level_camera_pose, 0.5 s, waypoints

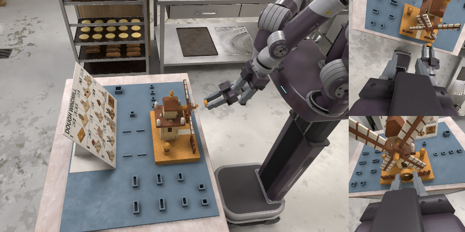R 189 816 816, -82 55 -15, -18 -1 98, 32. L 266 637 689, -30 95 4, -20 -10 98, 50. Base. Camera 1914, 3 74 67, 100 -5 0
R547704454418555485482499598032 L567659422470595504480490598050 B500500500

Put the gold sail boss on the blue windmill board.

R543722479464593490495508600024 L553680435426567508476462589050
